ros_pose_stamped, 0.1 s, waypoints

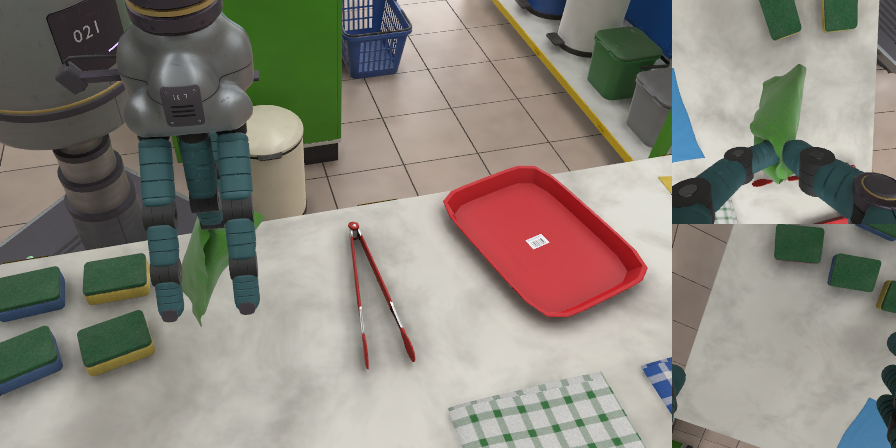R 523 -663 276, 0 0 -100, 34 94 0, 202, tips 0 -119 232, 37 116 235, 0 116 235, -37 116 235. L 699 -281 281, 0 1 -100, -62 78 1, 0, tips 0 12 232, 37 -164 206, 0 -15 235, -37 -164 206. Camera 1102 -657 797, -37 58 -72, 85 53 0
right_pose: {position: {x: 0.5227, y: -0.6632, z: 0.2763}, orientation: {x: 0.172, y: 0.985, z: 0.001, w: 0.001}}
right_gripper: {position: 0.2017}
right_thumb: {thumb_x: 0.0000, thumb_y: -0.1191, thumb_z: 0.2320}
right_index: {index_x: 0.0368, index_y: 0.1164, index_z: 0.2347}
right_middle: {middle_x: 0.0000, middle_y: 0.1164, middle_z: 0.2347}
right_ring: {ring_x: -0.0368, ring_y: 0.1164, ring_z: 0.2347}
left_pose: {position: {x: 0.6991, y: -0.2808, z: 0.2810}, orientation: {x: -0.330, y: 0.944, z: 0.004, w: 0.002}}
left_gripper: {position: 0.0000}
left_thumb: {thumb_x: 0.0000, thumb_y: 0.0124, thumb_z: 0.2323}
left_index: {index_x: 0.0368, index_y: -0.1639, index_z: 0.2059}
left_middle: {middle_x: 0.0000, middle_y: -0.0150, middle_z: 0.2349}
left_ring: {ring_x: -0.0368, ring_y: -0.1635, ring_z: 0.2063}

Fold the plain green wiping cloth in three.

right_pose: {position: {x: 0.5220, y: -0.6640, z: 0.2759}, orientation: {x: 0.173, y: 0.985, z: 0.001, w: 0.000}}
right_thumb: {thumb_x: 0.0000, thumb_y: -0.1190, thumb_z: 0.2321}
right_index: {index_x: 0.0368, index_y: 0.1163, index_z: 0.2347}
right_middle: {middle_x: 0.0000, middle_y: 0.1163, middle_z: 0.2347}
right_ring: {ring_x: -0.0368, ring_y: 0.1163, ring_z: 0.2347}
left_pose: {position: {x: 0.7027, y: -0.2837, z: 0.2792}, orientation: {x: -0.405, y: 0.914, z: 0.001, w: 0.002}}
left_thumb: {thumb_x: 0.0000, thumb_y: -0.0131, thumb_z: 0.2189}
left_index: {index_x: 0.0369, index_y: -0.1643, index_z: 0.2060}
left_middle: {middle_x: 0.0000, middle_y: 0.0247, middle_z: 0.2141}
left_ring: {ring_x: -0.0369, ring_y: -0.1635, ring_z: 0.2057}
